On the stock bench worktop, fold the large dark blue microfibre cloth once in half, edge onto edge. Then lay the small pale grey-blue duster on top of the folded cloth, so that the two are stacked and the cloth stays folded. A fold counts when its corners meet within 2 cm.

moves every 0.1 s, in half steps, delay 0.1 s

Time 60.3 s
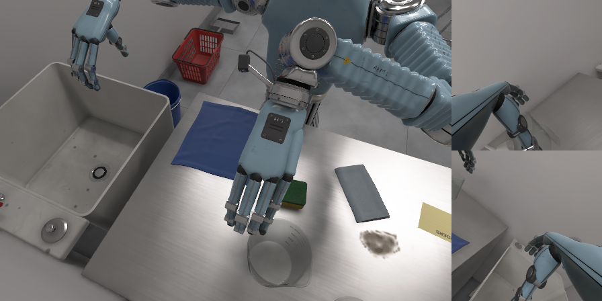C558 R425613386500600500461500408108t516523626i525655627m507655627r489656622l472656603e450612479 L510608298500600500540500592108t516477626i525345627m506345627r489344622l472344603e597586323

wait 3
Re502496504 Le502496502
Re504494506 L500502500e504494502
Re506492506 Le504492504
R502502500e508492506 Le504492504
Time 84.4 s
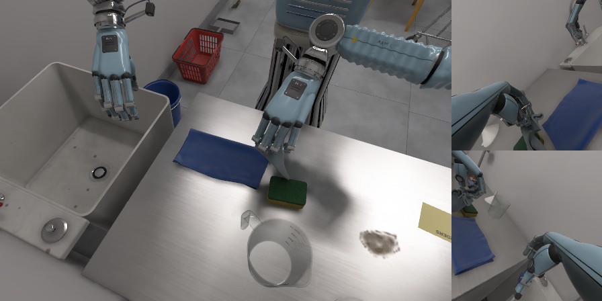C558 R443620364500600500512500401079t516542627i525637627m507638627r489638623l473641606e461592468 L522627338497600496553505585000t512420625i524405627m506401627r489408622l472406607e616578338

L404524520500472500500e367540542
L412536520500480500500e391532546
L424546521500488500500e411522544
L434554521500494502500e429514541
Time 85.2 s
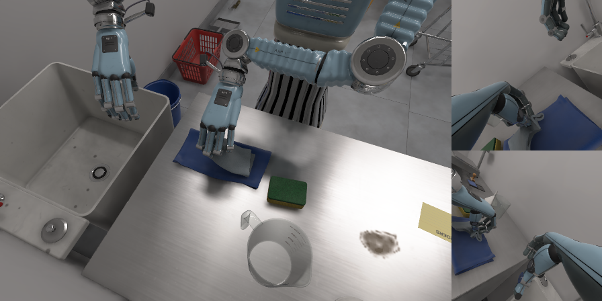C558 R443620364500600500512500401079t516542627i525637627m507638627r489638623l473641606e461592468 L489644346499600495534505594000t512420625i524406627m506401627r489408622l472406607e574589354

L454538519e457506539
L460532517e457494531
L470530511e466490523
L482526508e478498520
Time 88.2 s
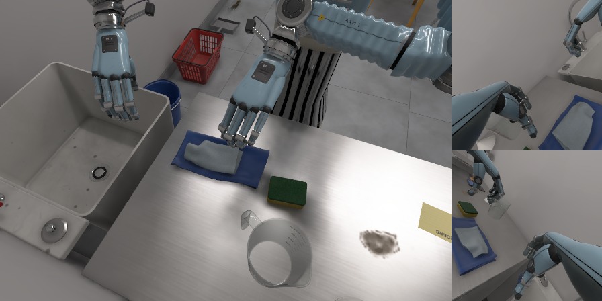C558 R443620364500600500512500401079t516542627i525637627m507638627r489638623l473641606e461592468 L511616339499600499557502582046t516442628i525379627m507380627r489379622l472376606e596568334

L542478483502510498500
L522490492
L506496498
hold
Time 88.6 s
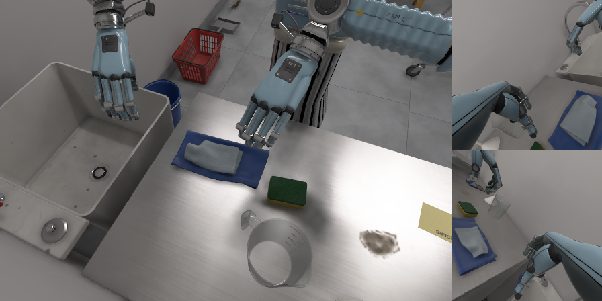C558 R443620364500600500512500401079t516542627i525637627m507638627r489638623l473641606e461592468 L518612336500600500562500579046t516442628i525379627m507380627r489379622l472376606e610563332

hold
R514512482498500500500
R527524460496500500500
R537536443492500500500
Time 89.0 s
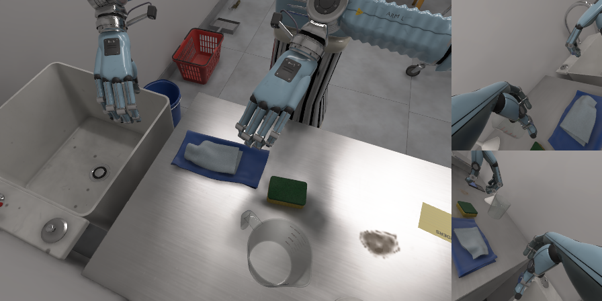C558 R445622361500600499512499401079t516542627i525637627m507638627r489638623l473641606e461593467 L518612336500600500562500579046t516442628i525379627m507380627r489379622l472376606e610563332

R545542433490500500500
R549546429490500500500
R551546427490500500500
R551546427488500500500
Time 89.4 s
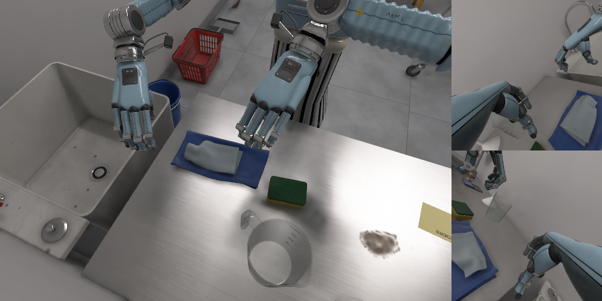C558 R454631346501600493512493401079t516542627i525637627m507638627r489638623l473641606e466600458 L518612336500600500562500579046t516442628i525379627m507380627r489379622l472376606e610563332

R549548429488500500500
R543554437490500500500
R535558451492500500500
R519558472
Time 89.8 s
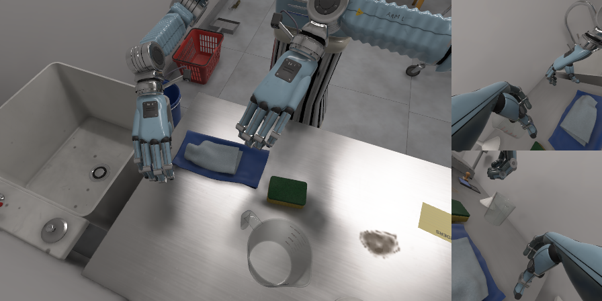C558 R464642331502599486512486402079t516542627i525637627m507638627r489638623l473641606e473608447 L518612336500600500562500579046t516442628i525379627m507380627r489379622l472376606e610563332

R504556492
R498546502
R498536504
R498526502
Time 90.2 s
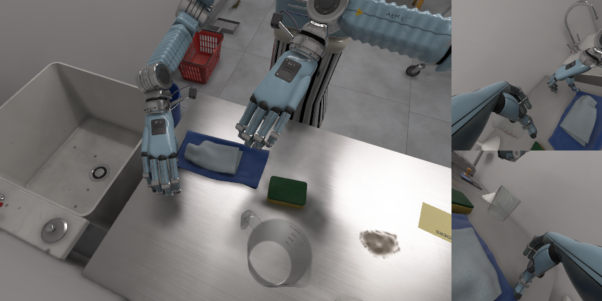C558 R465653329502599485512485402079t516542627i525637627m507638627r489638623l473641606e477610444 L518612336500600500562500579046t516442628i525379627m507380627r489379622l472376606e610563332

R498520502
R498510502
R500506502
hold
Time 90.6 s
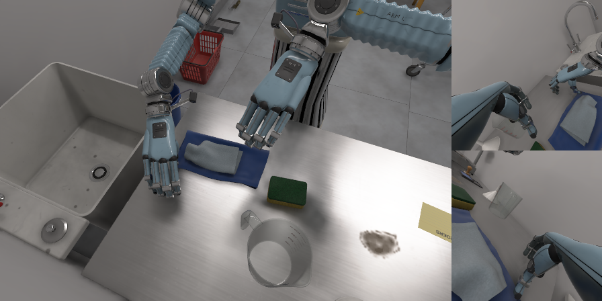C558 R465656329502599485511485402079t516542627i525637627m507638627r489638623l473641606e478611444 L518612336500600500562500579046t516442628i525379627m507380627r489379622l472376606e610563332

Rt500498500
hold
hold
hold
hold
hold
Rt499499500
hold
hold
hold
Rt500499499
hold
hold
hold
hold
hold
Rt500497499
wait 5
R500482502
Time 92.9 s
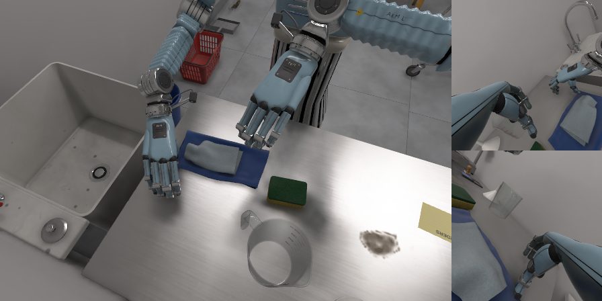C558 R465656329502599485511485402079t516541627i525637627m507638627r489638623l473641606e478611443 L518612336500600500562500579046t516442628i525379627m507380627r489379622l472376606e610563332

R498456506t499497499e496498510
R490430516
R481420530502500500500t500499500
R467428549506500500500
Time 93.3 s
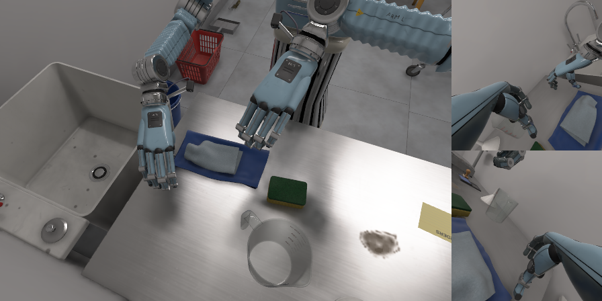C558 R464645332501599485511485402080t516540627i525637627m507638627r489638623l473641606e476610446 L518612336500600500562500579046t516442628i525379627m507380627r489379622l472376606e610563332

R455440567510500500500
R447450577512500500500t500501500
R447452577512500500500
R449456575510498500500
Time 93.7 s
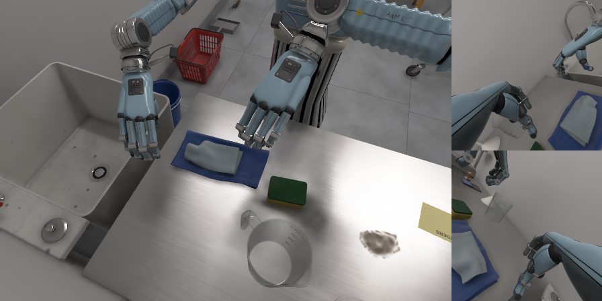C558 R455634344501600491511491401081t516540627i525637627m507638627r489638623l473641606e468603456 L518612336500600500562500579046t516442628i525379627m507380627r489379622l472376606e610563332

R451458569510498500500
R461466555510500500500
R473476538
R486488520504500500500
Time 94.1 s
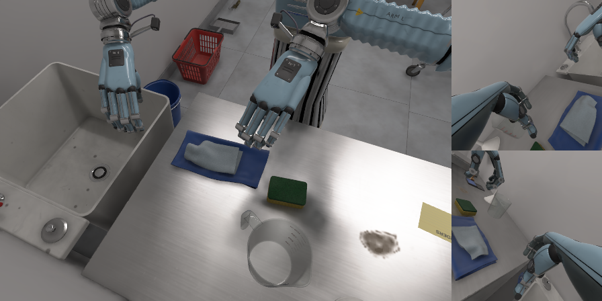C558 R445626359500600498512498401079t516541627i525637627m507638627r489638623l473641606e462594466 L518612336500600500562500579046t516442628i525379627m507380627r489379622l472376606e610563332

hold
hold
hold
hold
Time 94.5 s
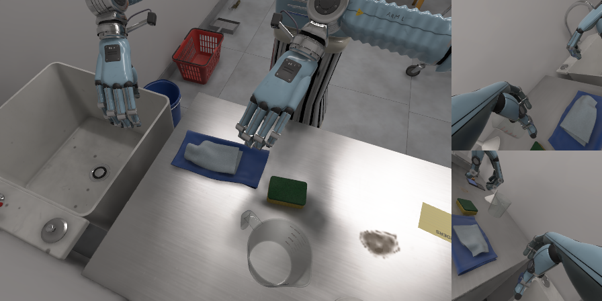C558 R443624362500600499512499401079t516541627i525637627m507638627r489638623l473641606e461592467 L518612336500600500562500579046t516442628i525379627m507380627r489379622l472376606e610563332

hold
hold
hold
hold
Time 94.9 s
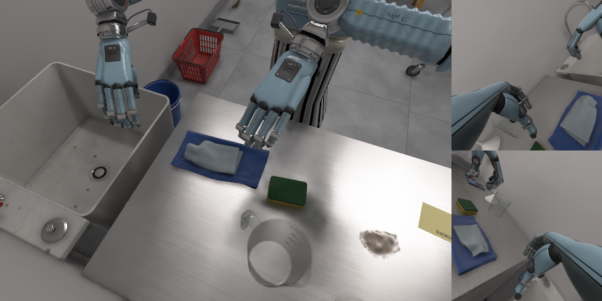C558 R443624362500600499512499401079t516541627i525637627m507638627r489638623l473641606e461592467 L518612336500600500562500579046t516442628i525379627m507380627r489379622l472376606e610563332

hold
hold
hold
hold
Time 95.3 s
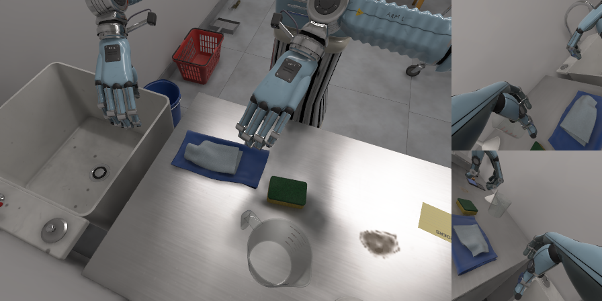C558 R443624362500600499512499401079t516541627i525637627m507638627r489638623l473641606e461592467 L518612336500600500562500579046t516442628i525379627m507380627r489379622l472376606e610563332

done
